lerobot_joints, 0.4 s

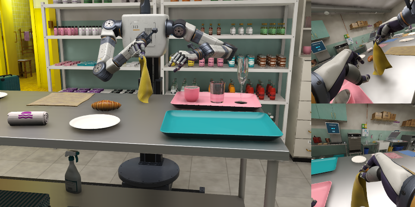R joints 41 1 -63 122 -27 -105 93, 503 69 1127, 61 38 -69, 76 -53 38, 0, tips 13 40 125, 17 50 125, 7 45 63, -10 43 56, -22 41 51. L joints -18 64 9 126 110 -29 -26, 449 227 1072, 25 -62 -74, -72 39 -57, 26, tips 15 -18 124, 15 -76 125, 7 -43 74, -10 -41 66, -22 -39 59. Torso joints 770. Base. Camera 2134 417 1288, -96 -16 -24, -17 99 -1
{"right_j1.pos": 40.8, "right_j2.pos": 1.5, "right_j3.pos": -62.9, "right_j4.pos": 122.0, "right_j5.pos": -27.3, "right_j6.pos": -105.0, "right_j7.pos": 93.4, "right_grip.pos": 0, "right_thumb_x.pos": 12.7, "right_thumb_y.pos": 39.6, "right_thumb_z.pos": 124.8, "right_index_x.pos": 17.0, "right_index_y.pos": 49.8, "right_index_z.pos": 125.2, "right_middle_x.pos": 6.7, "right_middle_y.pos": 45.0, "right_middle_z.pos": 62.7, "right_ring_x.pos": -10.0, "right_ring_y.pos": 43.3, "right_ring_z.pos": 55.7, "right_little_x.pos": -21.7, "right_little_y.pos": 41.5, "right_little_z.pos": 50.8, "left_j1.pos": -18.2, "left_j2.pos": 64.2, "left_j3.pos": 9.4, "left_j4.pos": 125.6, "left_j5.pos": 109.6, "left_j6.pos": -28.9, "left_j7.pos": -25.9, "left_grip.pos": 27, "left_thumb_x.pos": 15.0, "left_thumb_y.pos": -18.1, "left_thumb_z.pos": 124.4, "left_index_x.pos": 14.9, "left_index_y.pos": -75.6, "left_index_z.pos": 125.3, "left_middle_x.pos": 6.6, "left_middle_y.pos": -43.3, "left_middle_z.pos": 74.4, "left_ring_x.pos": -9.8, "left_ring_y.pos": -40.5, "left_ring_z.pos": 66.1, "left_little_x.pos": -21.6, "left_little_y.pos": -39.3, "left_little_z.pos": 59.4, "t1.pos": 770.1, "forward.pos": 0.0, "left.pos": 0.0, "turn_left.pos": 0.0}

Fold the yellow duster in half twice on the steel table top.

{"right_j1.pos": 40.8, "right_j2.pos": 1.5, "right_j3.pos": -62.9, "right_j4.pos": 121.9, "right_j5.pos": -27.3, "right_j6.pos": -104.9, "right_j7.pos": 93.4, "right_grip.pos": 1, "right_thumb_x.pos": 19.9, "right_thumb_y.pos": 78.0, "right_thumb_z.pos": 104.3, "right_index_x.pos": 24.4, "right_index_y.pos": 14.6, "right_index_z.pos": 103.5, "right_middle_x.pos": 6.7, "right_middle_y.pos": 45.0, "right_middle_z.pos": 62.6, "right_ring_x.pos": -10.2, "right_ring_y.pos": 43.6, "right_ring_z.pos": 55.4, "right_little_x.pos": -21.0, "right_little_y.pos": 40.6, "right_little_z.pos": 51.6, "left_j1.pos": -18.2, "left_j2.pos": 64.3, "left_j3.pos": 9.4, "left_j4.pos": 125.6, "left_j5.pos": 109.7, "left_j6.pos": -29.0, "left_j7.pos": -25.9, "left_grip.pos": 28, "left_thumb_x.pos": 15.3, "left_thumb_y.pos": -18.2, "left_thumb_z.pos": 124.8, "left_index_x.pos": 14.9, "left_index_y.pos": -75.5, "left_index_z.pos": 125.3, "left_middle_x.pos": 6.6, "left_middle_y.pos": -43.3, "left_middle_z.pos": 74.6, "left_ring_x.pos": -9.8, "left_ring_y.pos": -40.5, "left_ring_z.pos": 65.6, "left_little_x.pos": -21.2, "left_little_y.pos": -39.4, "left_little_z.pos": 58.9, "t1.pos": 770.1, "forward.pos": 0.0, "left.pos": -0.2, "turn_left.pos": 0.0}
